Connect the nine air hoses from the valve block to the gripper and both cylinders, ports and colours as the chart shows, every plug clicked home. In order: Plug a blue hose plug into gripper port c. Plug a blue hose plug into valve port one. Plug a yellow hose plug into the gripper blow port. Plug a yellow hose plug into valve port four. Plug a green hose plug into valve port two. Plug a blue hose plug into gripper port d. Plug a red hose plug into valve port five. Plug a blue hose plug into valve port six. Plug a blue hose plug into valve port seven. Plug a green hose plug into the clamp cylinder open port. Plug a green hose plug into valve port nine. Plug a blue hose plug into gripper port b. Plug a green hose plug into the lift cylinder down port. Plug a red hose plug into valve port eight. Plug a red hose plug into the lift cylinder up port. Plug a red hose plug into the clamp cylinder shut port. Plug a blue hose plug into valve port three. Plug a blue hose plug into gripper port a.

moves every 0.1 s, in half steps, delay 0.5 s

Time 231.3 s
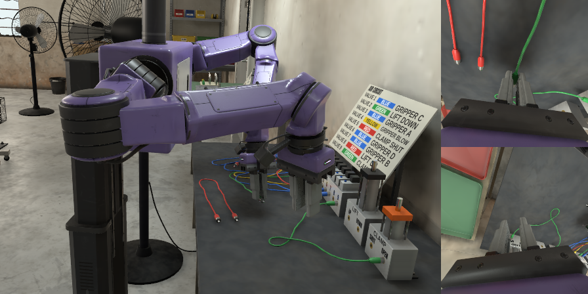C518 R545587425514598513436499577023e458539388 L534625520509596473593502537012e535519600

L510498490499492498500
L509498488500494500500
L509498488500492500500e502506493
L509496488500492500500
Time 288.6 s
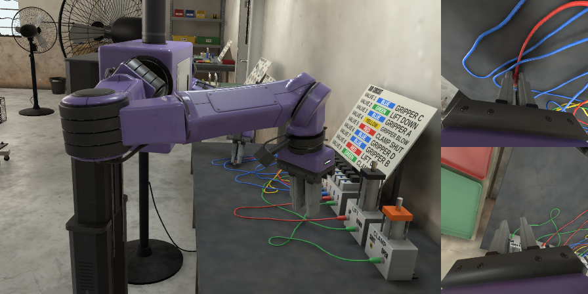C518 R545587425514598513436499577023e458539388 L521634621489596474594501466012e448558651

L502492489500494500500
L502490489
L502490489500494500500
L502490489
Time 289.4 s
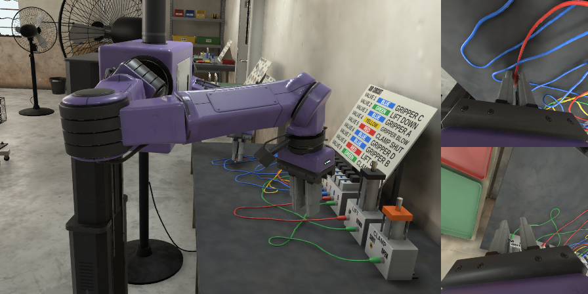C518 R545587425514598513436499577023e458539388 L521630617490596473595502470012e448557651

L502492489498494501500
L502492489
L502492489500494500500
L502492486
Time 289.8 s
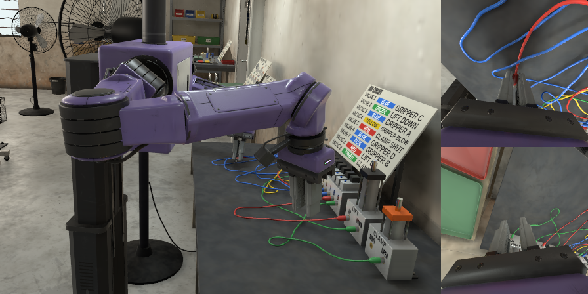C518 R545587425514598513436499577023e458539388 L522629615491596473596502472012e448557651

L502492486500494500500
L502492486
L503494488500494500500
L503496488500496500500
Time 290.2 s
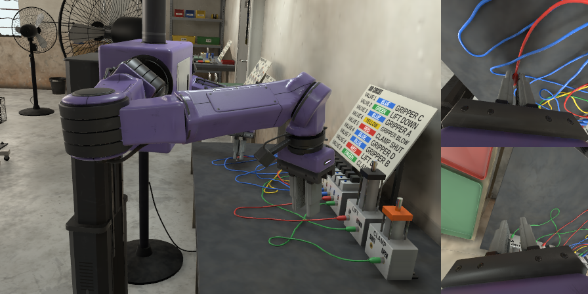C518 R545587425514598513436499577023e458539388 L522627613491596472597502476012e448557651

L503496488500496500500
L503496488500496500500
L505494486500496500500
L505496486500494500500
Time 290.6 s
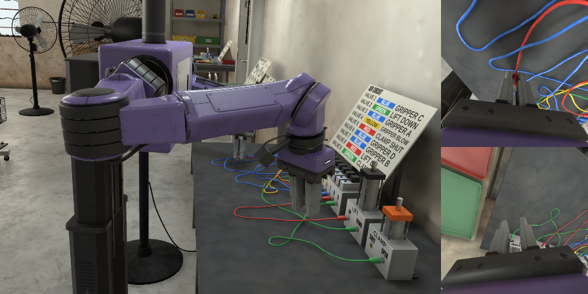C518 R545587425514598513436499577023e458539388 L522626611492596472598502478012e448556651

L505496486
L505496486500494500500
L505496486
L505496486500496500500
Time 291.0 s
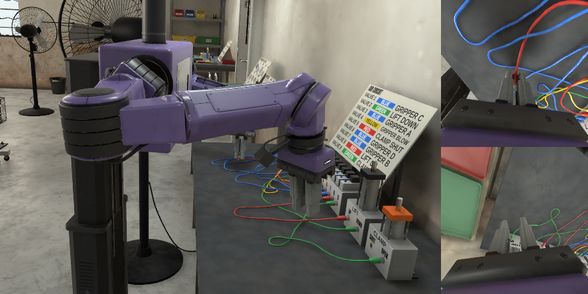C518 R545587425514598513436499577023e458539388 L523625608493596472598502481012e449556652

L505498486500496500500
L504498485
L504498485500496500500
L503498488500496500500
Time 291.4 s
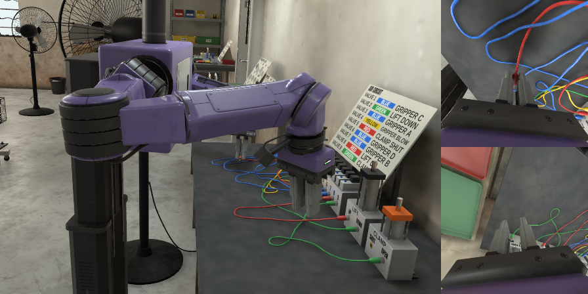C518 R545587425514598513436499577023e458539388 L524625606494596472599502484012e451555652

L503498488500496500500
L505498486500496500500
L505498486500496500500
L505498486499496498500
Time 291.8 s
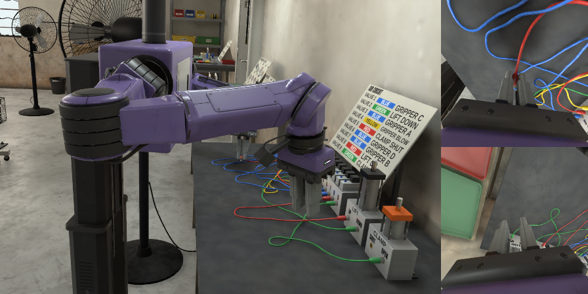C518 R545587425514598513436499577023e458539388 L525624604494596472599502486012e453555653

L505498486499496498500
L505498486500496500500
L505498486500496500500
L505498486500496500500
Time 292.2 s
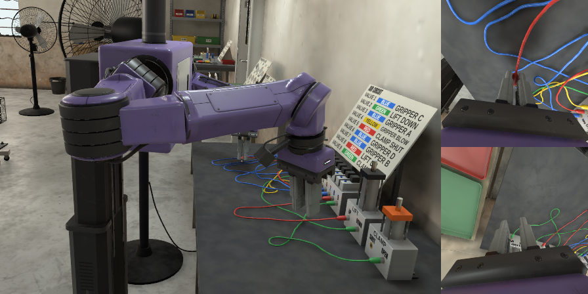C518 R545587425514598513436499577023e458539388 L525624601495596472599502488012e454554653

L505498486
L505498486500496500500
L505498486500496500500
L505498486500496500500
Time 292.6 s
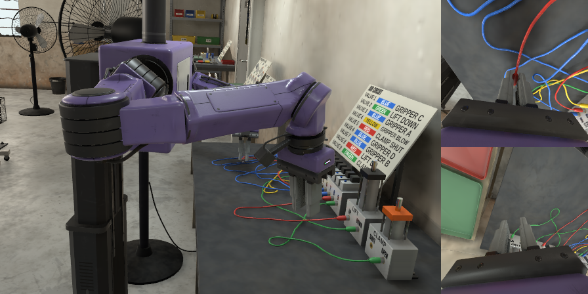C518 R545587425514598513436499577023e458539388 L526624599496596471600502491012e456554654

L505498486500496500500
L505498486500496500500
L505498486500496500500
L505498486500496500500
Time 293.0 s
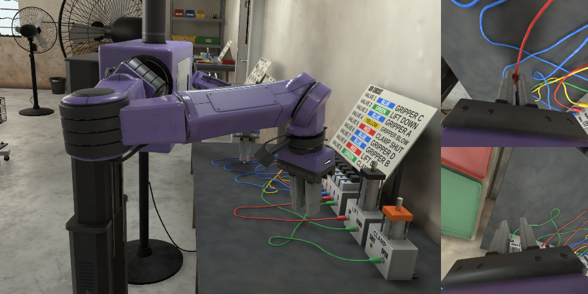C518 R545587425514598513436499577023e458539388 L527623597496596472600502493012e458553654

L505498486500496500500
L505498486500496500500
L505498486
L504498485500496500500
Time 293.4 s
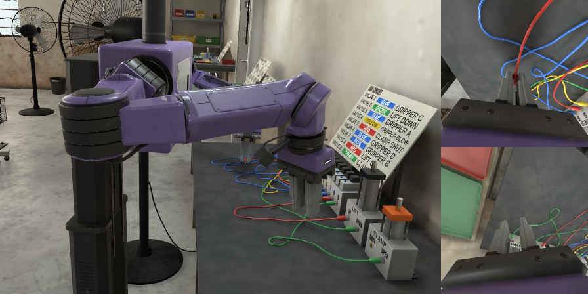C518 R545587425514598513436499577023e458539388 L528623594497596472600502496012e461552655

L504498485
L505498486499496498500
L505498486499496498500
L505498486500496500500
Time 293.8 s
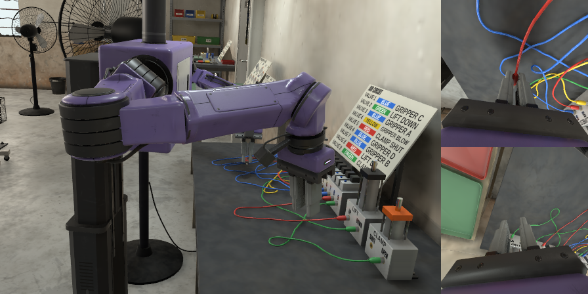C518 R545587425514598513436499577023e458539388 L529623592498596472600502498012e463551655

L505498486500496500500
L506498488500496500500
L505498486500496500500
L505498486500496500500
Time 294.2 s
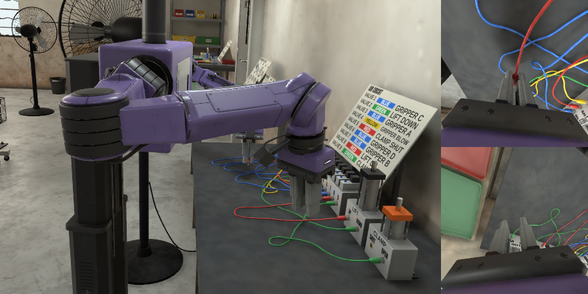C518 R545587425514598513436499577023e458539388 L529622589498596472600502500012e466549655

L505498486500496500500
L505498486
L505500486500496500500
L505500486500496500500
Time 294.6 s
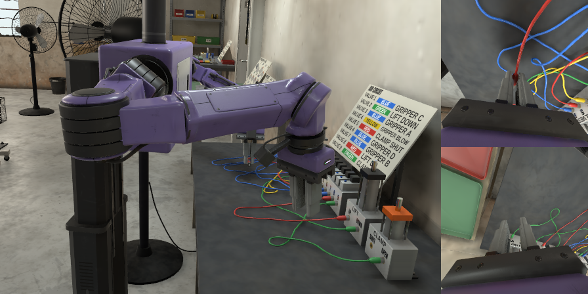C518 R545587425514598513436499577023e458539388 L530622587499596471600502503012e469548656

L506500485
L506498485500496500500
L505498486500496500500
L505498486498496501500
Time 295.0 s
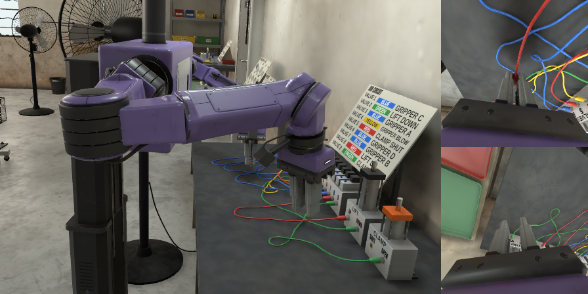C518 R545587425514598513436499577023e458539388 L531622585500596471600502505012e472546656

L505500486497496500500
L505500486500496500500
L505500486500496500500
L505500486500496500500
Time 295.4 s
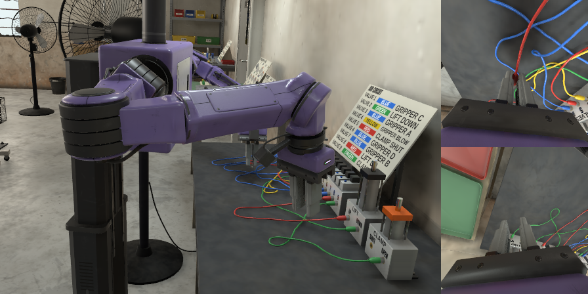C518 R545587425514598513436499577023e458539388 L532622582500596472600502507012e476544655

L505500486
L505500486500496500500
L503500488500496500500
L505500486500496500500
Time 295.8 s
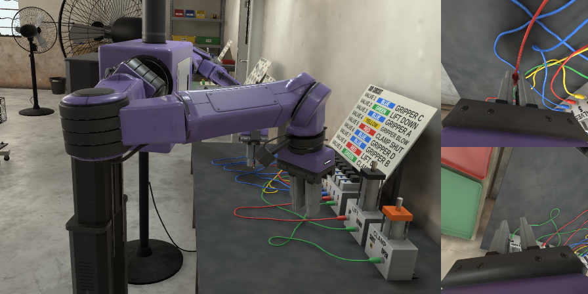C518 R545587425514598513436499577023e458539388 L533622580501596471600502509012e479543655

L505498486500496500500
L506498488500496500500
L506498488
L505500486499496498500
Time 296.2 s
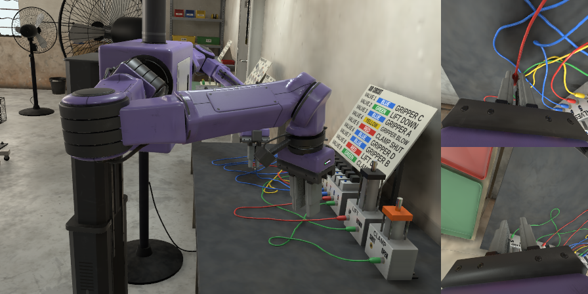C518 R545587425514598513436499577023e458539388 L534622577501596471599502512012e483541654

L505500486
L505500486500496500500
L505500486500496500500e524482492
L505500486500496500500
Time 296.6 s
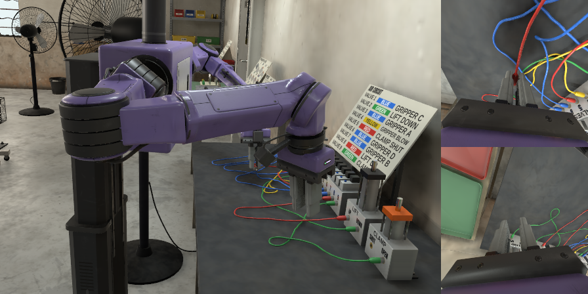C518 R545587425514598513436499577023e458539388 L534622575502596471599502514012e487539654

L505500486500496500500
L505500486500496500500
L505500486500496500500
L505500486500496500500
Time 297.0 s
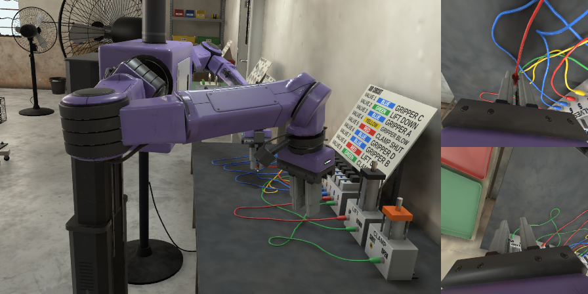C518 R545587425514598513436499577023e458539388 L535622573503596471599502516012e490537653

L505500486500496500500
L505498486
L505498486500496500500
L505500486
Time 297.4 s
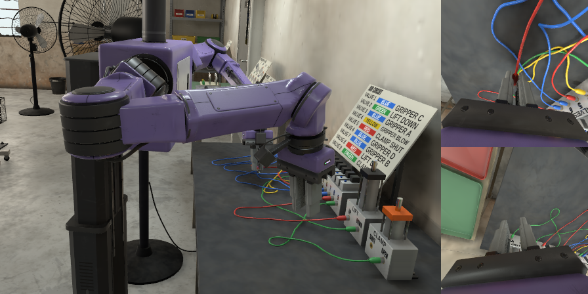C518 R545587425514598513436499577023e458539388 L536622570504596471598502519012e494534651

L505500486500496500500
L505500486500496500500
L505500486
L505500486500496500500
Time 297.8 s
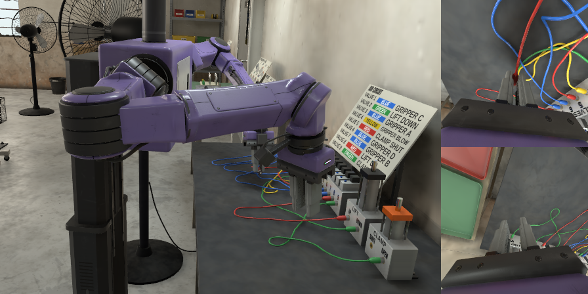C518 R545587425514598513436499577023e458539388 L537622568504596472598502521012e497533649

L505500486
L505500486500496500500
L505500486500496500500
L505500486499496498500
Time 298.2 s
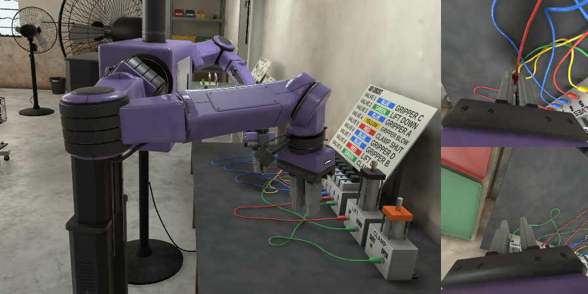C518 R545587425514598513436499577023e458539388 L538622566505596472597502523012e501531648

L505500486499496498500
L505498486
L505498486500496500500
L505500486500496500500
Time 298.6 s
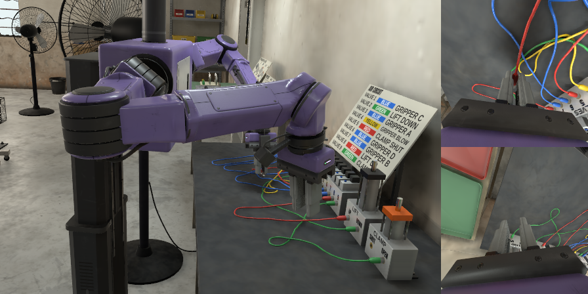C518 R545587425514598513436499577023e458539388 L539622563505596472597502525012e504530646

L505500486
L504500485500496500500
L504500485500496500500
L505500486500496500500
